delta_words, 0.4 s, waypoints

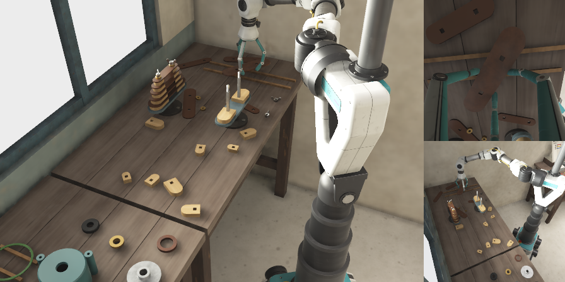R 126 997 1726, 0 100 0, 48 0 -88, 72, tips 0 -46 199, 35 21 200, -34 21 199. Base. Camera 1051, -2 63 78, 100 3 0

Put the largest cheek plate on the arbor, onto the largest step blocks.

R up 3 near 2 close 15t500507499i499495499m501494499 B500500500
